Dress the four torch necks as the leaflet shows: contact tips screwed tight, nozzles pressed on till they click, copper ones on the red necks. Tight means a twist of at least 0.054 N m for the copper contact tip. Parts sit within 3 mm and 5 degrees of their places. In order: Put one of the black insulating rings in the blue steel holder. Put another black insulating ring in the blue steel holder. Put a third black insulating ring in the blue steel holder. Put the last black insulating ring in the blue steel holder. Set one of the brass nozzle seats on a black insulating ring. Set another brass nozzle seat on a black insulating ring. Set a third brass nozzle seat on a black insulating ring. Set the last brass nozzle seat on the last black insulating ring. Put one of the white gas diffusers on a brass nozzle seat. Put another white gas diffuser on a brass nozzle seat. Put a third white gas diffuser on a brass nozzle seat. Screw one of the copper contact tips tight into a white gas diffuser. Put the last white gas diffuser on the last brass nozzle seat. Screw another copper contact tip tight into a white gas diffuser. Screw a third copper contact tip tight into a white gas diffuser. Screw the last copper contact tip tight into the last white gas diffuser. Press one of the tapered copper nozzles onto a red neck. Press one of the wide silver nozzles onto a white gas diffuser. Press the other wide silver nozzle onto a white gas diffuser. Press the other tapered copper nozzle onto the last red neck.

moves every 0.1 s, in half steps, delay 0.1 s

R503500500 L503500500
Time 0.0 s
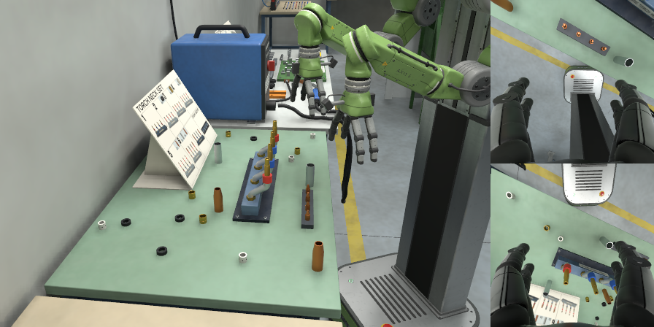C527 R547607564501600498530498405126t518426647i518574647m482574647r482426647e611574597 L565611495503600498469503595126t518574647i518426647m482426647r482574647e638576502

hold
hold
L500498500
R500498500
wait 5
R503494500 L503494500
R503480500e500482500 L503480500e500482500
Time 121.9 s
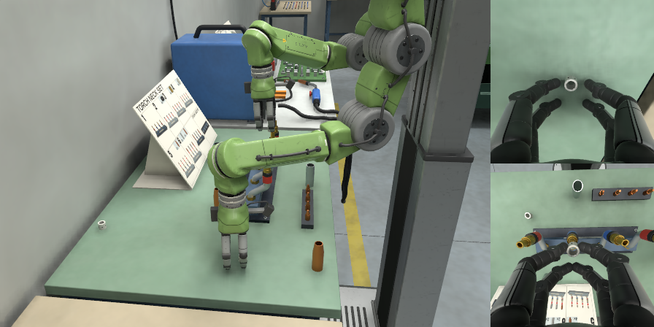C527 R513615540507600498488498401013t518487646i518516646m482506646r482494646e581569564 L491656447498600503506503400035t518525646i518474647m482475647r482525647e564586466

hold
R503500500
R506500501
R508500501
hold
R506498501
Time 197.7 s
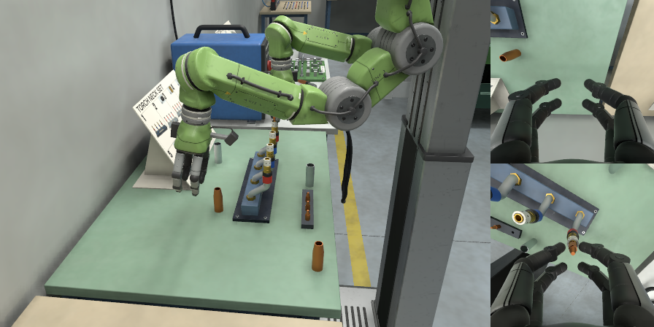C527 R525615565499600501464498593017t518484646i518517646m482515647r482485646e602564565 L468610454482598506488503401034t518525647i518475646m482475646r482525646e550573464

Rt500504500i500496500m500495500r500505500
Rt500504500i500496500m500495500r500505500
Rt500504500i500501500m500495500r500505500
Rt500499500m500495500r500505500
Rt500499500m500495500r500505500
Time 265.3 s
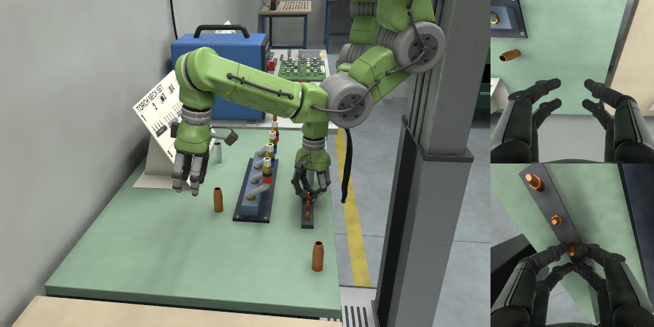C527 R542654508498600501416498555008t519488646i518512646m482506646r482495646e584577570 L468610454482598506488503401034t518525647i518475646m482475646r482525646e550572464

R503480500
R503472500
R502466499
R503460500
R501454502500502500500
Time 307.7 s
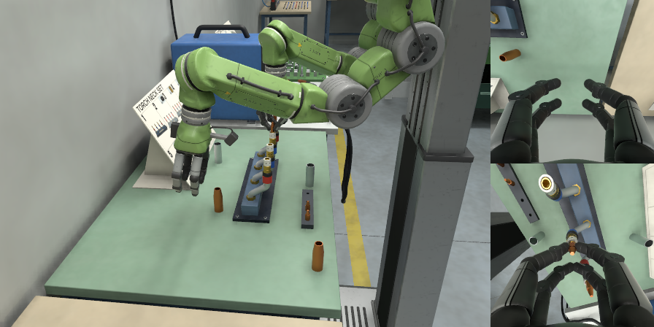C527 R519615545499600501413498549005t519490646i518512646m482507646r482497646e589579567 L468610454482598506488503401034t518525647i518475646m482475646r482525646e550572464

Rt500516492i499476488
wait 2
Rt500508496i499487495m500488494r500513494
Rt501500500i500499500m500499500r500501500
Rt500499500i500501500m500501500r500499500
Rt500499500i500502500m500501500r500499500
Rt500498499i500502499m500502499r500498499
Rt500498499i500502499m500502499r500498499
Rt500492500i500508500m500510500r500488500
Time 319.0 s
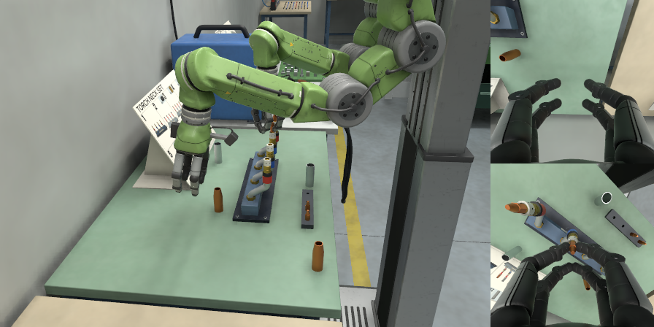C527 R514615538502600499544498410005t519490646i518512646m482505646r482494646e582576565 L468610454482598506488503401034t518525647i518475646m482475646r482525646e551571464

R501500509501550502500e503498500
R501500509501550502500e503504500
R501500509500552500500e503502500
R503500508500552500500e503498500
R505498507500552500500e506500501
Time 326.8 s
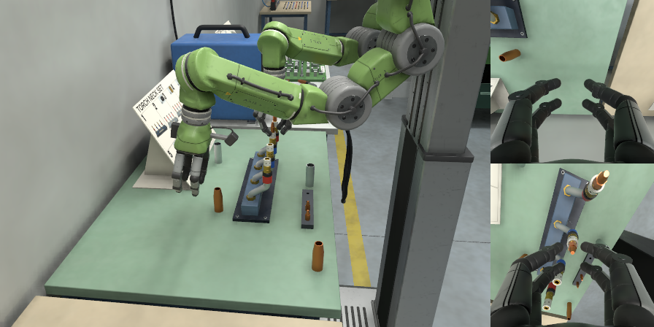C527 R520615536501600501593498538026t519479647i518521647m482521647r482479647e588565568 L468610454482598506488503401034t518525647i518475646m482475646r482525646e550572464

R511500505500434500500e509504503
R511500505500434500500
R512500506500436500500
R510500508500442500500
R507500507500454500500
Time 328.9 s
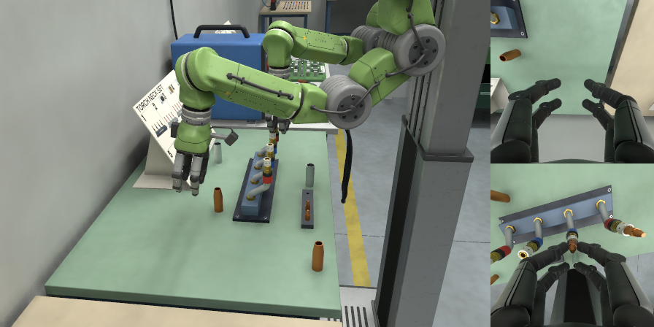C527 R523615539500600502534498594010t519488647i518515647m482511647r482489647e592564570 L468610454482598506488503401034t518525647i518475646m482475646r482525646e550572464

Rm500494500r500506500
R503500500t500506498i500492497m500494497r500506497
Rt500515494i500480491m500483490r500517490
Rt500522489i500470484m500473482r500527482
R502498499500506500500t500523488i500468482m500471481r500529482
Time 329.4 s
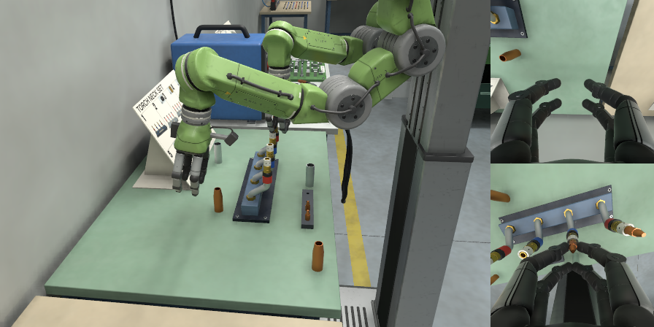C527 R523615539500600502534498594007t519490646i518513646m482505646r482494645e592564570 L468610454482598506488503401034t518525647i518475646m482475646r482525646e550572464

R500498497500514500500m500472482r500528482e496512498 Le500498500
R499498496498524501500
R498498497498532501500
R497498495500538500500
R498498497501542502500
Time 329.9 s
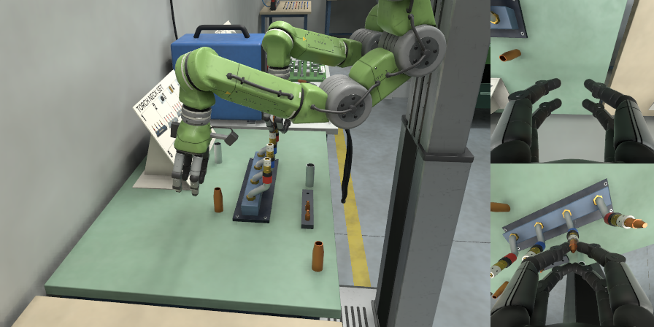C527 R522615538501600501553499585005t518491646i518513646m482505645r482495645e590567569 L468610454482598506488503401034t518525647i518475646m482475646r482525646e550572464

R498498497501546502500
R498500497500546500500t500519490i500472485m500476485r500524486
R496500498500546500500t500521489i500470484m500474484r500526484
R497500500500546500500t500522488i500469482m500472482r500527483
R497500500500544500500
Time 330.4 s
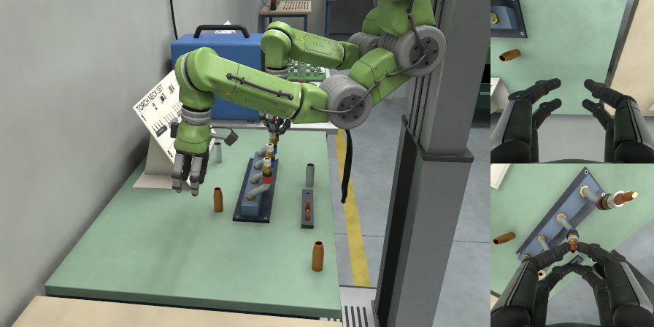C527 R521615537501600501583498555005t518491646i518513646m482505645r482495645e588570568 L468610454482598506488504401034t518525647i518475646m482475646r482525646e550572464

R496500501500544500500
R497500502500546500500
R497500502500546500500t500520489i500472485m500475484r500525485
R497500502500546500500t500522488i500469483m500472482r500527483
R498498504500544500500
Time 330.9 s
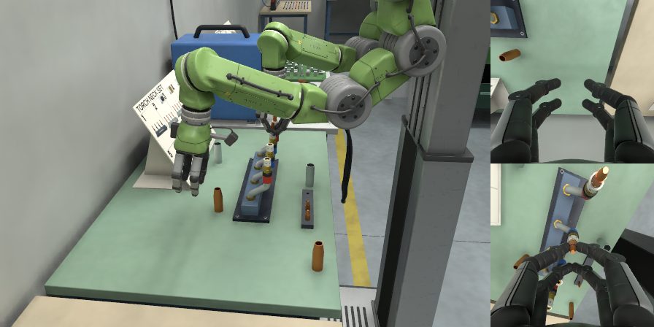C527 R519615536501600501599499515005t518491646i518513646m482505645r482495645e586572567 L468610454482598506488504401034t518525647i518475646m482475646r482525646e550572464

R498500504500544500500
R495502503500546500500
R498502504502546499500
R498500504500546500500
R498502504500544500500
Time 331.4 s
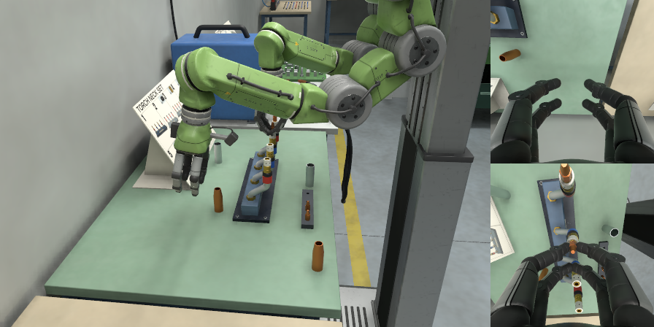C527 R517615536502600500596499473005t518491646i518512646m482504645r482495645e584575566 L468610454482598506488504401034t518525647i518475646m482475646r482525646e550572464

R499500506499544498500
R500500507499546498500
R500500507500546500500
R502500506500546500500
R502500506500546500500e499498498
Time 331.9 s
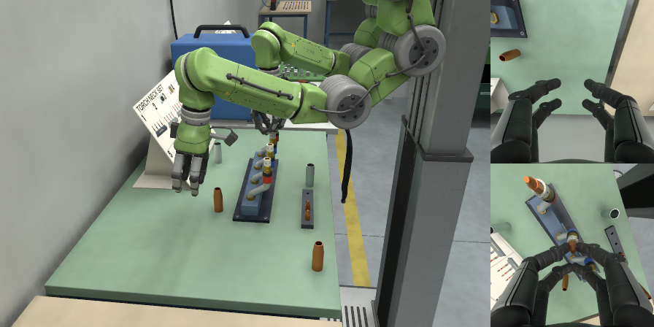C527 R515615536501600499576498435005t518491646i518512646m482504645r482495645e583577565 L468610454482598506488504401034t518525647i518475646m482475646r482525646e550572464

R502500506500544500500
R503500508500544500500
R503500508500546500500e500496500
R503500508500546500500 Le497506500
R506500508500546500500t501523487i499470484e500500500
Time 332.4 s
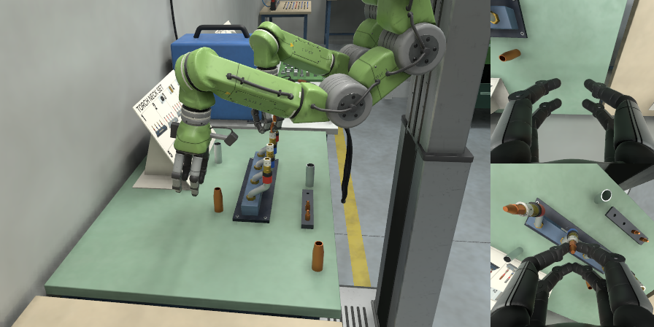C527 R514615538501600499542499409005t518491646i518512646m482504645r482495645e582576565 L468610454482598506488503401034t518525647i518475646m482475646r482525646e551572464

R506500508499546498500e503494500
R505500507499544498500
R507500507500544500500
R509500506500544500500e506500501 Le498502501
R509500506500544500500e506496501
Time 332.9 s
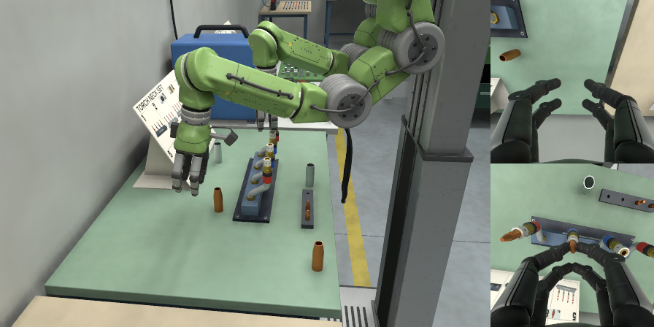C527 R513615540500600498500498400005t518491646i518513646m482504645r482495645e583576565 L468610454482598506488503401034t518525647i518475646m482475646r482525646e551572464

R508500504499540498500
R508500504500536500500
R508500501500526500500
R506500498500518500500
hold
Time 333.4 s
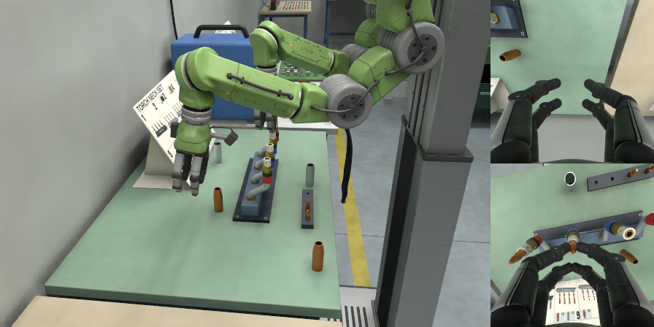C527 R513615541500600499468498405005t518491646i518513646m482504645r482495645e583577566 L468610454482598506488503401034t518525647i518475646m482475646r482525646e551572464

R507500495499502498500
hold
hold
R507500495500502500500i499470484
R508500497500506500500i499470484
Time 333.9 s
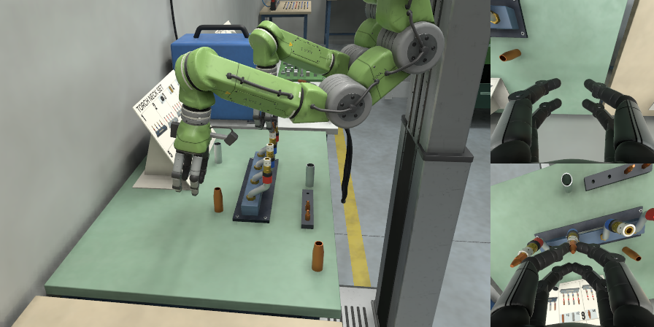C527 R513615542500600498465499406005t518491646i518513646m482504645r482495645e583577565 L468610454482598506488503401034t518525647i518475646m482475646r482525646e551572464

R508500497500510500500i499470484
R508500497500512500500i499470483
R508500497499516498500i499470484
R508500497497518500500i498470484
R509500496498518501500i498470484
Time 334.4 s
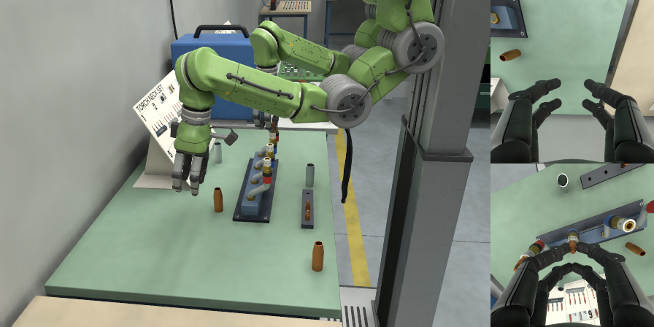C527 R513615542500600499454499411005t518491646i518513646m482504645r482495645e584578566 L468610454482598506488503401034t518525647i518475646m482475646r482525646e551572464

R509500496500520500500i498470484
R508500497499520498500i498470484
R508500497499518498500i498470484
R508500497500516500500i498470484
R508500497500516500500i498470484
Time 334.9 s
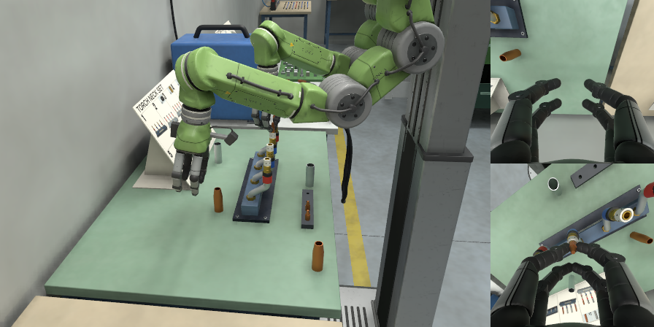C527 R514615543499600498439498421005t517491646i518513646m482504645r482495645e584578566 L468610454482598506488503401034t518525647i518475646m482475646r482525646e551572464

R507500495500512500500i498470484
R507500495499508498500i498470484
Ri498470484
Ri498470484
Ri497470484
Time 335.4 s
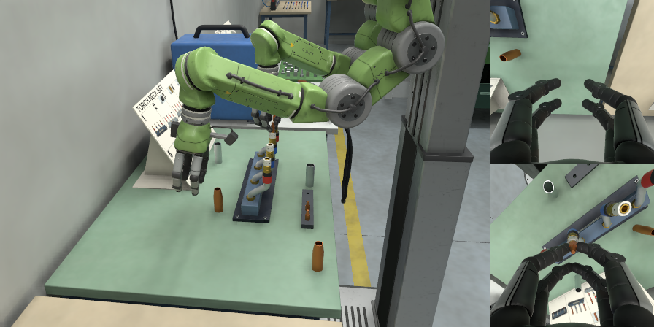C527 R514615543499600499433498426006t517491646i518513646m482504645r482495645e584579566 L468610454482598506488503401034t518525647i518475646m482475646r482525646e551572464

Ri497470484
Rt502518491i498476489m500479488r500521488
Rt501506497i499491497m500492496r500508496
Rt500499500i500501500m500501500r500499500
Rt500499500i500501500m500501500r500499500
Rt500499500i500502500m500501500r500499500
Rt500499500i500502500m500502500r500498500
Rt501495500i500505500m500507500r500493500
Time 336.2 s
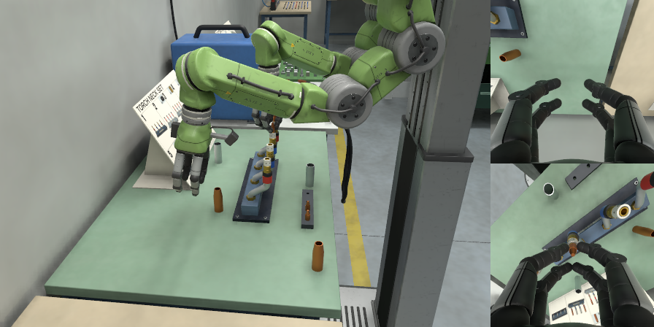C527 R514615542500600498433499426011t517488647i518515647m482507646r482492646e584579566 L468610454482598506488503401034t518525647i518475646m482475646r482525646e550572464

Rt501492499i500506499m500511500r500490500
Ri500503500r500491501
Rt501497500m500507501
Rr500497501
R503498500501494502500i500499500
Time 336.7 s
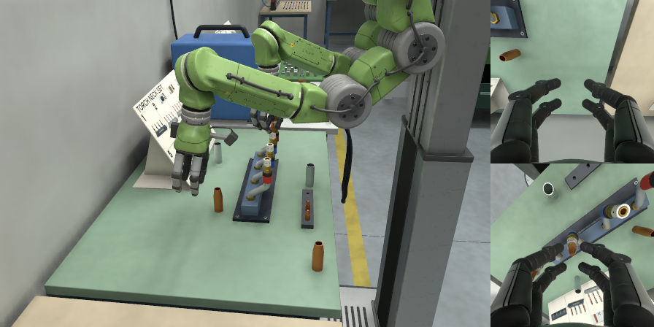C527 R514615542500600498433498426023t518481647i518520647m482518646r482482646e584579566 L468610454482598506488503401034t518525647i518475646m482475646r482525646e550572464

R502498499501488502500
R500500497500482500500
R500500497500476500500
R500498497500470500500
R499498496500464500500
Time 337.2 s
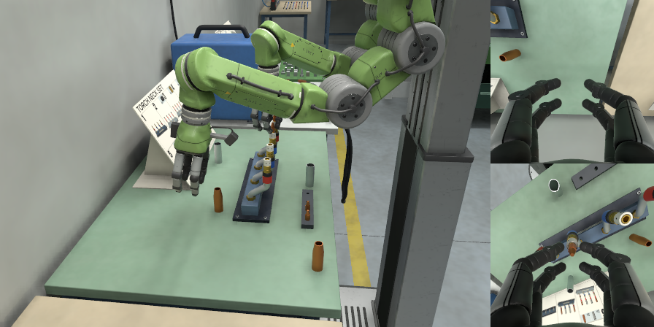C527 R514615542500600499449499414022t519481647i518519647m482519647r482482647e584578566 L468610454482598506488503401034t518525647i518475646m482475646r482525646e550572464

R499500496500464500500
R499500496500466500500
R499498496498468501500
R499498496498472501500
R502500499500480500500
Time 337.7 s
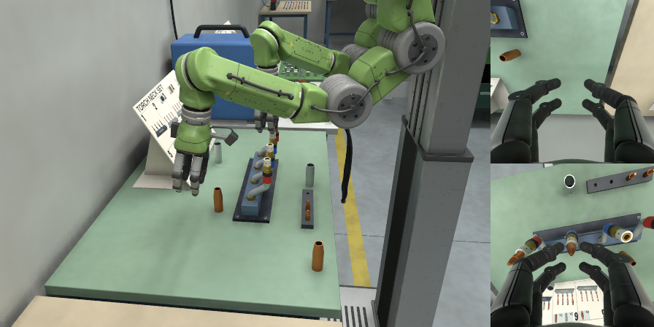C527 R514615540500600498477498403022t519481647i518519647m482519647r482482647e583577565 L468610454482598506488503401034t518525647i518475646m482475646r482525646e550572464

R502500499500484500500
hold
hold
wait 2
R501500502
R500498503
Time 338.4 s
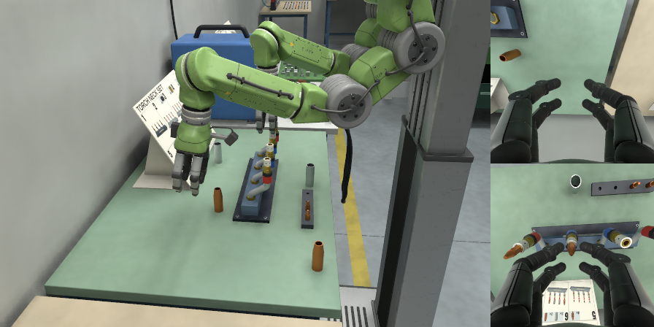C527 R514615540500600498484498401022t519481647i518519647m482519647r482482647e583576565 L468610454482598506488503401034t518525647i518475646m482475646r482525646e550572464

R500498503t500503500i500497500m500497500r500503500
Rt500505500i500494500m500495500r500505500
Rt500505500m500495500r500505500
Rt500505500i500494500m500495500r500505500
Rt500505500i500494500m500495500r500505500
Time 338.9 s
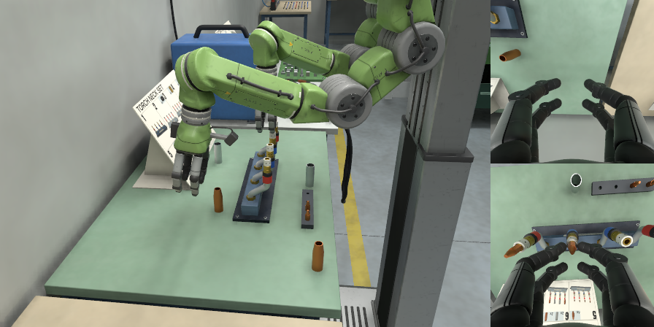C527 R513615540500600498484498401012t519486647i518514647m482514647r482486647e583576565 L468610454482598506488503401034t518525647i518475646m482475646r482525646e550572464

Rt500505500i500497500m500495500r500505500
Rt500501500i500499499m500495500r500506500
Ri500500499m500495500r500506500
Rt500500499m500494500r500505500
R503500500t500510496i500486495m500489495r500510495
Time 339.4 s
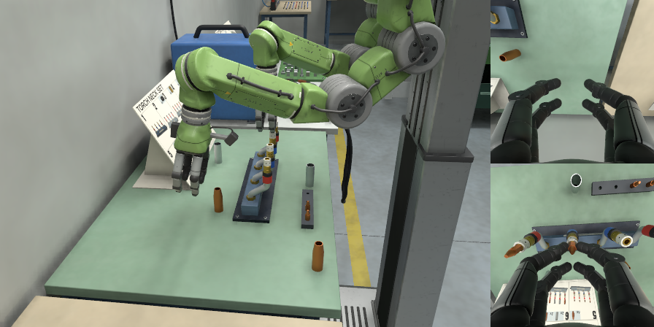C527 R513615540500600498484498401010t519488647i518514647m482508647r482493647e583576565 L468610454482598506488503401034t518525647i518475646m482475646r482525646e550572464

Rt500518492i500474488m500479487r500521487
Rt500524488i500466481m500471480r500530480
Rr500528481
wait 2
R503498500500502500500
R503498500500506500500
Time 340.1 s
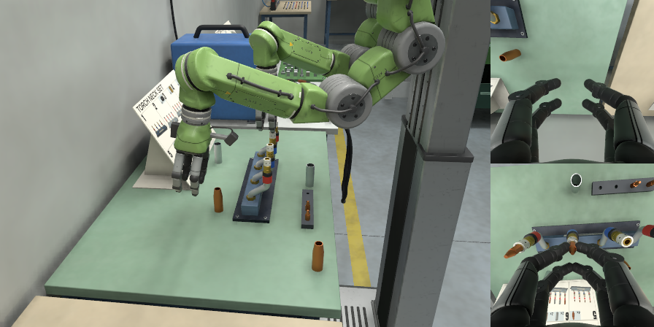C527 R513615540500600498483498401005t519490646i518512647m482505645r482495645e583576565 L468610454482598506488503401034t518525647i518475646m482475646r482525646e550572464

R504498502500512500500
R504496502500516500500
R504498502500518500500e503494500
R502498503500520500500e503494500
R502498503500522500500e500498500
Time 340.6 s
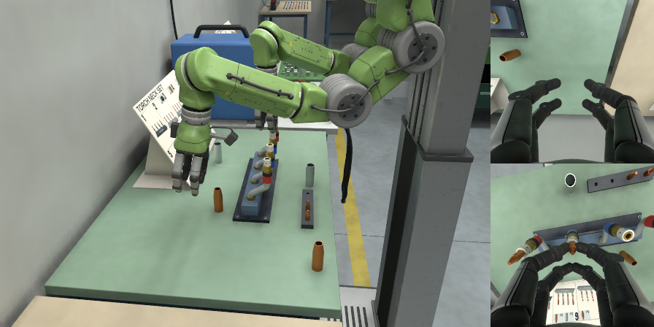C527 R513615541500600498469498405005t518490646i518511647m482505645r482495645e584576566 L468610454482598506488503401034t518525647i518475646m482475646r482525646e551571464

R505496504500524500500
R505496504500524500500
R505498504500522500500
R505498504500522500500
R505498504500522500500
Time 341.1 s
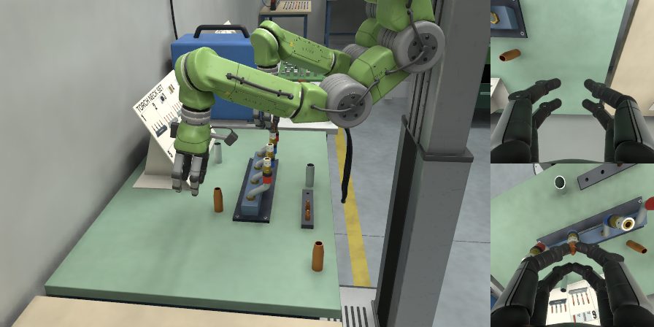C527 R514615542500600498450498414005t517491646i518512647m482505645r482495645e584577566 L468610454482598506488503401034t518525647i518475646m482475646r482525646e551571464

R505498504500520500500
R504498502500518500500
R504498502500514500500
R504498502500510500500
R503498500500506500500t503522488i499467481
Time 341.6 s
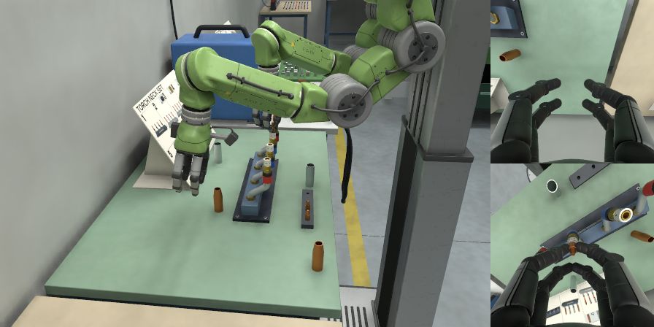C527 R514615543499600498438498422005t516491646i518512647m482505645r482495645e585578566 L468610454482598506488503401034t518525647i518475646m482475646r482525646e551571464

R501498502i499467481
Ri498467481
Ri498467480
Rt499515493i499475487m500479488r500521488
Rt499505498i499491497m500492497r500508497
Rt500499500i500501500m500501500r500499500
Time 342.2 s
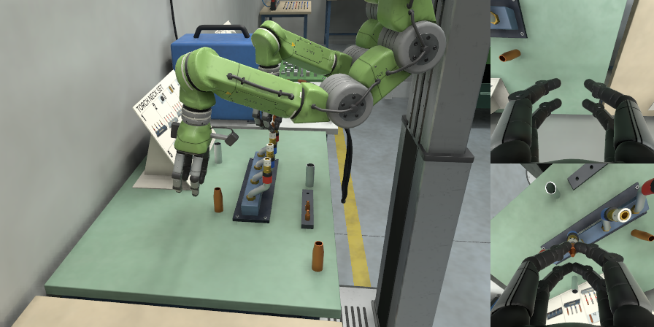C527 R514615542499600498437498422003t520492646i518511647m482505645r482495646e585578566 L468610454482598506488504401034t518525647i518475646m482475646r482525646e550571464

Rt500499500i500501500m500501500r500499500
Rt500499499i500502499m500501499r500499499
Rt499498499i500502499m500502499r500498499
Rt499495500i500505500m500507500r500493500
Rt499491500i500508500m500510501r500490501
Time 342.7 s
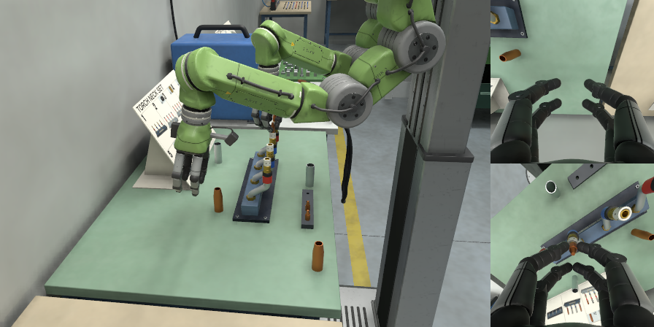C527 R514615543499600498437498422012t520488646i518516647m482509645r482491645e584578566 L468610454482598506488503401034t518525647i518475646m482475646r482525646e550571464

Rt499491500i500506500m500509501r500490501
Rt499496501i500502500m500506501
Rt499500500
R502500499500496500500i500498499m500502500
R502500499500490500500i500499500
